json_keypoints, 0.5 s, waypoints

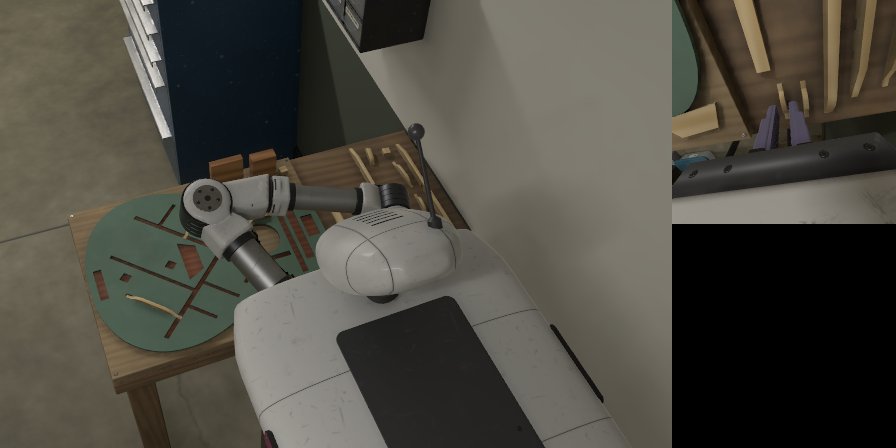R 473 -202 16, 0 0 -100, 1 -100 0, 15. Base. Camera -342 364 1404, 54 -30 -78, -40 -91 7
{"arm": {"points": [472.9, -202.3, 136.0, 472.8, -184.8, 16.0, 473.3, -219.4, 16.0]}, "base": [0.0, 0.0, 0.000]}

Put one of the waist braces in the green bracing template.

{"arm": {"points": [472.6, -202.4, 116.3, 472.6, -184.9, -3.7, 472.9, -219.6, -3.8]}}
